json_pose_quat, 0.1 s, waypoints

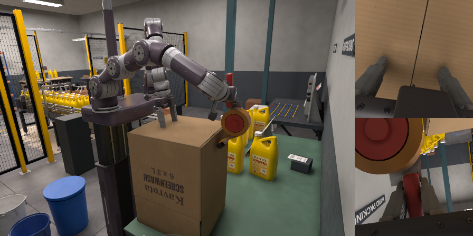R 604 -38 631, 1 92 -39, -100 0 -3, 26. L 316 -49 504, 18 0 -98, 0 -100 0, 93. Base. Camera 837 -846 806, -49 82 -29, 86 50 -3
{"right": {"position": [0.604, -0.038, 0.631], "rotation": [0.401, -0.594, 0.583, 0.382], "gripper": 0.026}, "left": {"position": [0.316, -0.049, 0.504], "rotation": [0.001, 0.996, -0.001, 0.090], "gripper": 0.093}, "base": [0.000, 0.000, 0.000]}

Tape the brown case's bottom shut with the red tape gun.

{"right": {"position": [0.594, -0.039, 0.630], "rotation": [0.404, -0.595, 0.582, 0.380], "gripper": 0.000}, "left": {"position": [0.316, -0.049, 0.499], "rotation": [0.007, 0.996, 0.000, 0.090], "gripper": 0.094}}
